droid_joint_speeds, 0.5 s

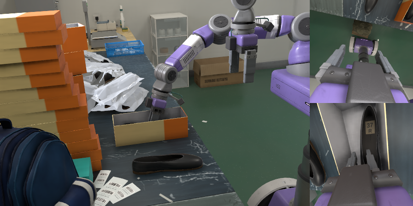R joints 21 77 32 60 -66 39 30, 666 -155 41, 34 14 -93, 0 -99 -15, 31. L joints -18 21 -1 108 -22 60 29, 416 107 315, 0 0 -100, 0 -100 0, 94. Torso joints 257. Camera 817 971 613, -14 -91 -38, -98 17 -6

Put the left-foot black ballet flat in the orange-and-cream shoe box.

[-0.09, -0.38, 0.02, 0.35, -0.03, 0.17, 0.27, 0.67, 0.00, 0.01, 0.00, 0.00, 0.00, -0.01, 0.00, 0.00, 0.003]
